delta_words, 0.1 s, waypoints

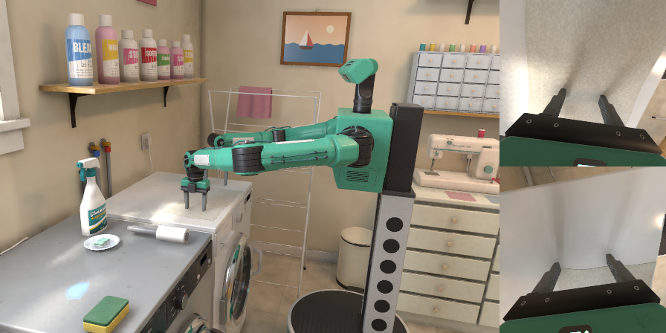R -146 579 1758, 0 100 0, 98 0 -20, 90. L -203 590 1446, 0 100 0, 97 0 -26, 65. Camera 603, 1 27 96, 100 -4 0

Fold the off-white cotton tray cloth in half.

R left 3 up 43 near 19 tipaway 0 close 10 L right 1 down 3 near 1 tipaway 0
